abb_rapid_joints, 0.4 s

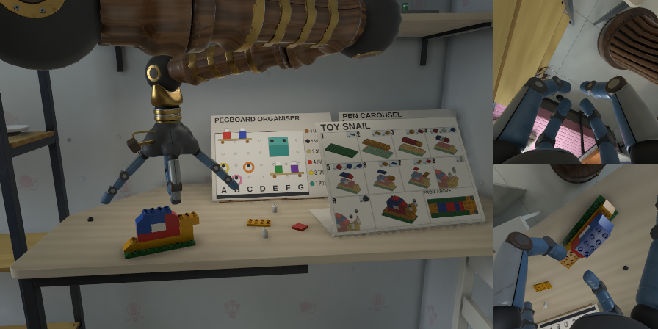R joints 53 92 -99 130 85 -82 50, 518 -185 114, 0 0 -100, 89 45 0, 46, tips 0 -33 163, 146 0 157, 0 33 163, -145 0 158. L joints 95 91 -69 140 -73 102 -44, 387 429 295, 0 0 -100, 0 -100 0, 30, tips 0 25 178, 25 0 178, 0 -25 178, -25 0 178. Torso joints 376. Camera -227 -487 374, 96 17 -23, 17 -99 -2
T_ROB_R: MoveAbsJ [53.0,91.9,-99.3,129.7,85.5,-81.7,50.1], vmax, fine, tool0;
T_ROB_R: g_MoveTo 46.5;
T_ROB_R: Set_thumb [0.0,-33.1,162.8];
T_ROB_R: Set_index [145.7,-0.2,157.4];
T_ROB_R: Set_middle [-0.4,32.9,162.6];
T_ROB_R: Set_ring [-145.3,-0.2,158.0];
T_ROB_L: MoveAbsJ [95.3,91.4,-69.0,139.7,-73.1,102.2,-43.8], vmax, fine, tool0;
T_ROB_L: g_MoveTo 29.6;
T_ROB_L: Set_thumb [0.0,24.5,178.5];
T_ROB_L: Set_index [24.7,0.0,178.3];
T_ROB_L: Set_middle [0.0,-24.7,178.3];
T_ROB_L: Set_ring [-24.7,0.0,178.4];
Set_torso [375.5];

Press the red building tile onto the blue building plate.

T_ROB_R: MoveAbsJ [61.5,92.9,-99.2,124.1,87.0,-80.7,49.6], vmax, fine, tool0;
T_ROB_R: g_MoveTo 46.8;
T_ROB_R: Set_thumb [0.0,-33.5,163.1];
T_ROB_R: Set_index [145.8,-0.2,157.0];
T_ROB_R: Set_middle [-0.4,33.1,162.5];
T_ROB_R: Set_ring [-146.2,-0.2,157.2];
T_ROB_L: MoveAbsJ [95.3,91.8,-68.4,139.4,-72.4,102.4,-43.9], vmax, fine, tool0;
T_ROB_L: g_MoveTo 29.9;
T_ROB_L: Set_index [25.1,0.0,178.5];
T_ROB_L: Set_middle [0.0,-25.1,178.5];
T_ROB_L: Set_ring [-25.1,0.0,178.5];
Set_torso [370.3];
